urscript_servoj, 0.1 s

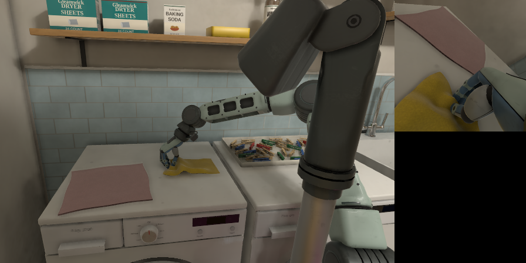R joints 13 43 67 94 -15 45 -42, 780 335 863, -4 -4 -100, -2 100 -4, 2, tips 13 30 103, 17 44 105, 4 44 104, -11 41 102, -23 42 92. Camera -96 398 1294, 93 -18 -31, -18 -98 3
servoj([0.2268, 0.7422, 1.1695, 1.6326, -0.2617, 0.7775, -0.7397])
rq_move(249)
set_thumb([0.013, 0.030, 0.103])
set_index([0.017, 0.044, 0.105])
set_middle([0.004, 0.044, 0.104])
set_ring([-0.011, 0.041, 0.102])
set_little([-0.023, 0.042, 0.092])

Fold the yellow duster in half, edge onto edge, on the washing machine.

servoj([0.2268, 0.7437, 1.1678, 1.6350, -0.2632, 0.7758, -0.7406])
rq_move(251)
set_thumb([0.013, 0.029, 0.103])
set_index([0.018, 0.042, 0.105])
set_middle([0.004, 0.044, 0.105])
set_ring([-0.010, 0.040, 0.102])
set_little([-0.023, 0.041, 0.092])
